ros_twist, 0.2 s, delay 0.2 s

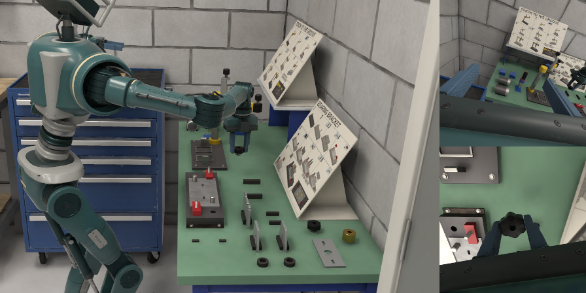R 509 -288 107, -1 0 -100, 95 -30 -1, 39. L 386 400 357, 87 -48 -12, -47 -88 8, 110. Base. Camera -507 -1571 750, 55 75 -36, 82 -58 4

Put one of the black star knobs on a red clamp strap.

right_twist: {linear: {x: -0.112, y: 0.007, z: 0.001}, angular: {x: -0.01, y: -0.02, z: 1.64}}
right_gripper: {position: 0.000}
left_twist: {linear: {x: 0.000, y: 0.000, z: 0.000}, angular: {x: 0.00, y: 0.00, z: 0.00}}
left_gripper: {position: 0.110}
cmd_vel: {linear: {x: 0.000, y: 0.000}, angular: {z: 0.00}}
